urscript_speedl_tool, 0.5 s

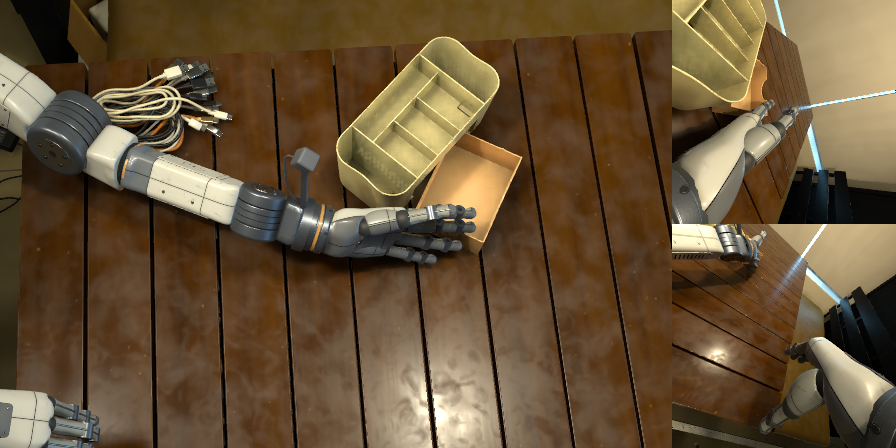R -304 1135 151, 0 100 0, 100 0 -5, 96, tips 15 -12 123, 21 106 124, 4 106 125, -13 107 122, -28 104 102. L 145 1152 335, 70 -13 -70, -67 -46 -58, 49, tips 69 -87 87, 34 -146 93, 6 -157 97, -22 -145 97, -49 -123 83. Camera 1266, 2 95 32, 100 -2 0

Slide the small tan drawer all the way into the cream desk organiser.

speedl(in_tool([0.000, 0.000, 0.000, 0.00, 0.00, 0.00]), a=5) # right
rq_move(0) # right
set_thumb([0.000, 0.000, 0.000]) # right
set_index([0.000, 0.000, 0.000]) # right
set_middle([0.000, 0.000, 0.000]) # right
set_ring([0.000, 0.000, 0.000]) # right
set_little([0.000, 0.000, 0.000]) # right
speedl(in_tool([-0.019, 0.050, -0.014, 0.08, -0.44, 0.10]), a=5) # left
rq_move(123) # left
set_thumb([0.000, 0.000, 0.000]) # left
set_index([0.000, 0.000, 0.000]) # left
set_middle([0.000, 0.000, 0.000]) # left
set_ring([0.000, 0.000, 0.000]) # left
set_little([0.000, 0.000, 0.000]) # left
